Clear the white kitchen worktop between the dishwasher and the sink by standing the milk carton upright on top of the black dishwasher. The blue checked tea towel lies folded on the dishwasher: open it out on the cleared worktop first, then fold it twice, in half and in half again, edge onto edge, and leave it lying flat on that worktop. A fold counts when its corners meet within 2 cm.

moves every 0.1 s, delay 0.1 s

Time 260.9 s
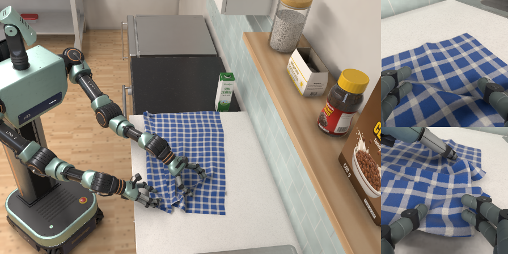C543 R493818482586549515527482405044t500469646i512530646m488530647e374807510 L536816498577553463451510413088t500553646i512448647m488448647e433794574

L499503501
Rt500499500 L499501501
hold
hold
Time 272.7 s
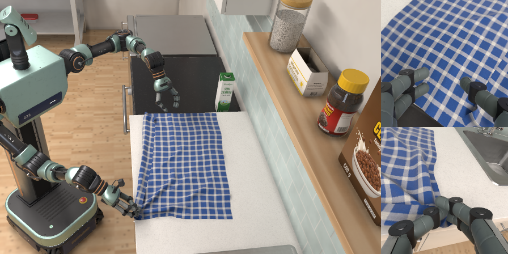C543 R476812460583552479496469405000t500497645i512496645m488507648e367816511 L503796598539583459419509442042t500530645i512471647m488471647e437763687

L503500490
L504500488499499500500t500502500i500497500m500497500
L507500481498498500500t500508500i500492500m500492500
L510500475497498501500t500513500i500487500m500487500
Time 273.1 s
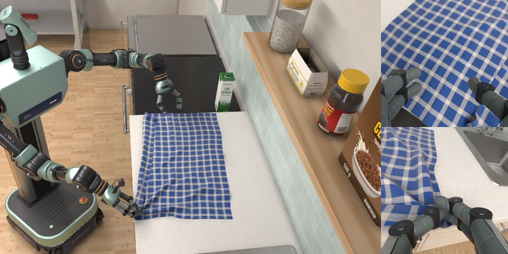C543 R476812460583552479496469405000t500497645i512496645m488507648e367816511 L506796593538582457420507441062t500540645i512461647m488461647e442785676

L512500470496498501500
L515501466497497501500
L518501460498496502500
L520501454500495503500
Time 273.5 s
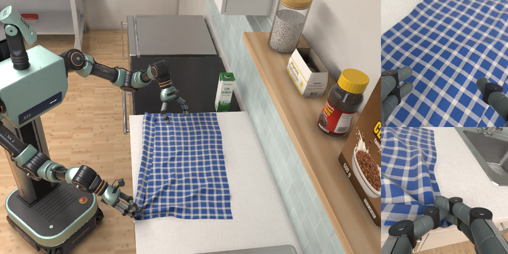C543 R476812460583552479496468405000t500497645i512496645m488507648e367816511 L512797579538581454422501438086t500552645i512449647m488449647e447802651

L522501449503493503500
L522501446504492503500
L520502444503491502500
L517505445501491499500
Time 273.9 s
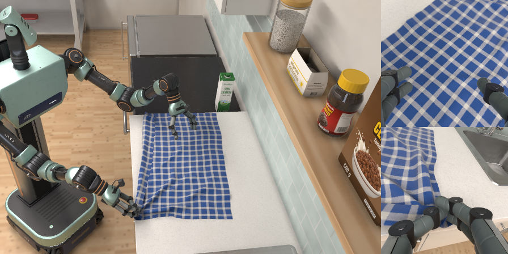C543 R476812459583552479496469405000t500497645i512496645m488507648e367816511 L522798556537584461428499430087t500553645i512448647m488448647e450802614

L513507446499491496500
L511509445496491493500
L510510445494491490500
L509510444494492486500
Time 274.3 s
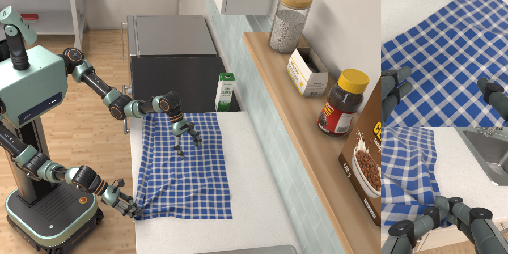C543 R476812460583552479496469405000t500497645i512496645m488507648e367816511 L528802531546581464437500422087t500553645i512448647m488448647e445796592

L509511444494493482500
L508513447493493481500
L507516457494494483500
L505519469495497486500
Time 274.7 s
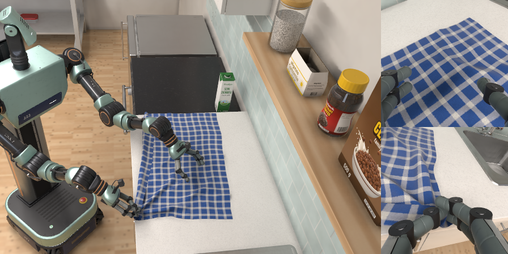C543 R476812459583552479496469405000t500497645i512496645m488507648e367816511 L532807506567564463447507416087t500553645i512448647m488448647e436795578

L503520484497499492500
L502520496498499496500
L500516500
L499512501
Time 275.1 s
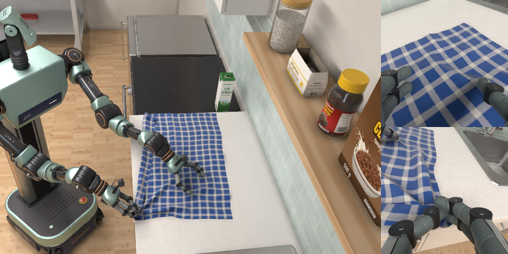C543 R476812459583552479496469405000t500497645i512496645m488507648e367816511 L533816499574556463450510414087t500553645i512448647m488448647e432796575

L500506502
L500503502
hold
hold
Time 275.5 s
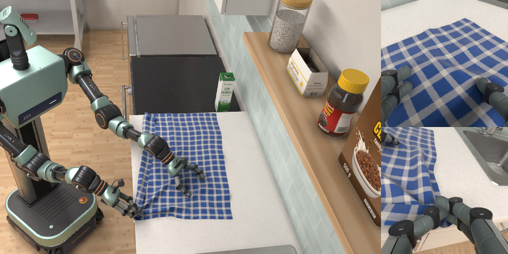C543 R476812459583552479496469405000t500497645i512496645m488507648e367816511 L534818499574555462450509414087t500553645i512448647m488448647e432797575

hold
hold
L499500503
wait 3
R501499500 L501500502
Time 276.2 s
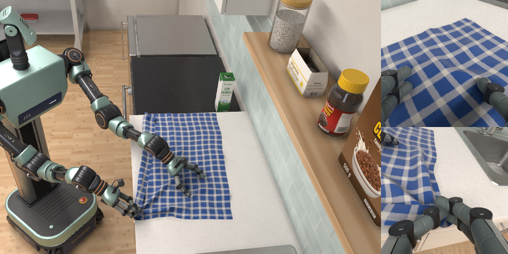C543 R476812459583552479496469405000t500497645i512496645m488507648e367816511 L534818500574555462450509414088t500553645i512448647m488448647e432798575

R503500499 L503500502500500498500
R506501498500501500500 L505500502499501496500
R508502497500502500500 L507500502498501496500
R509501496500503500500 L509500502498501495500
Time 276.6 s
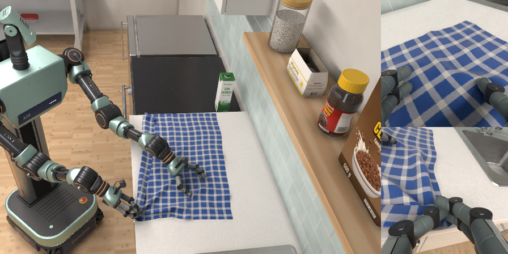C543 R478813459583552479495469405000t500497645i512496645m488507648e368815510 L535818500576552461449509414088t500554645i512448647m488448647e432798576

R509502496 L509500502498501495500
R509502497499502500500 L508500502498501495500
R509501496499502499500 L508500502498501495500t500499500
R509501497500502499500 L508500503498502495500
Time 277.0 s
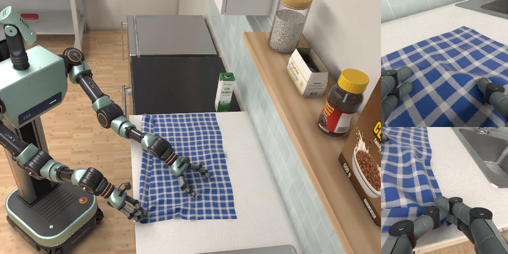C543 R483814457582552476492468406000t500497645i512496645m488507648e370812510 L540819500579545458449510415088t500554645i512448647m488448647e434798578

R509501497500502500500 L509500503498502496500
R510500497500502500500 L509500503498501496500
R510500497500502500500 L508500503498501496500
R509500497500502500500 L507500502498502496500t500499501
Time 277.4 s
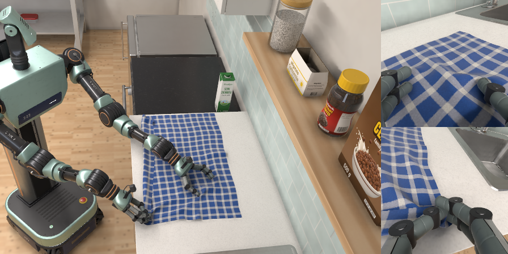C543 R487815455582551473489468406000t500497645i512496645m488507648e373808508 L544819501580539454447510416088t500553645i512448647m488448647e436797579

R509500497500502500500 L507500502498502497500
R507500498500502500500 L506500503499501498500
R504500499 L504500503500501498500
hold
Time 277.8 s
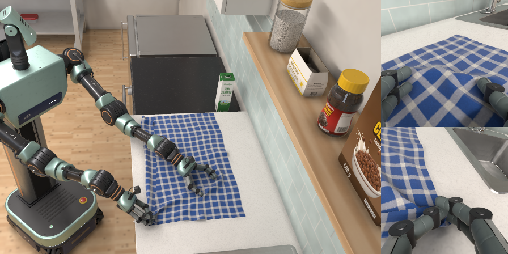C543 R491815453581551471486468406000t500497645i512496645m488507648e375804507 L547819501580534452446510417088t500554646i512448647m488448647e438795580

hold
Lt500498500
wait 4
R500500501
Lt500499499
hold
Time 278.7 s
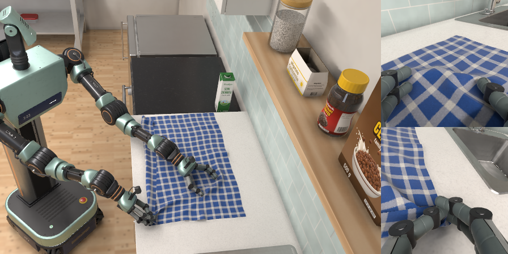C543 R491815453581551471486469406000t500497645i512496645m488507648e376804507 L547819501580534451445510417088t500553646i512448647m488448647e438795580

hold
L498499501m500499500
Re501495499 L498496501e501493499
Re500492499 L498492501e501489499
R499500500e499489499 L498486501t500500501e501485499
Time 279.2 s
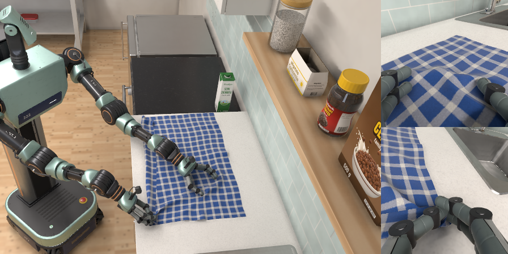C543 R492815453581551471486469406000t500497645i512496645m488507648e376803507 L548818501580534451445511417087t500553645i512448647m488448647e438795580

Re499487499 L498482501e501481499
Re499484499 L498480501e502478499
Re499483499 L498480501e501478499
R499499501e499483499 L498481501e501479499
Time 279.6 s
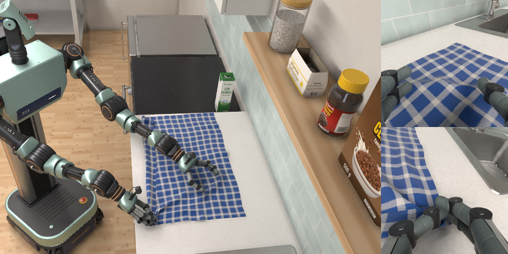C543 R492816453581551471486469406000t500497645i512496645m488507648e375799507 L548811501580534451445511417088t500553646i512448647m488448647e438788580

Re499484499 L498483501e501481499
Re500486498 L498486501e501483499
R498498500e500489498 L498489501e501487499
Re501493498 L498493501e501492499
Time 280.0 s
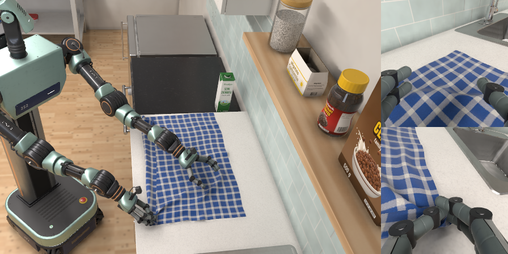C543 R492816453581551471486469406000t500497645i512496645m488507648e374793508 L548805501580534451445511417088t500553646i512448647m488448647e438781580

hold
hold
hold
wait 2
L495497508501501502500t500498500i500502500m500502500
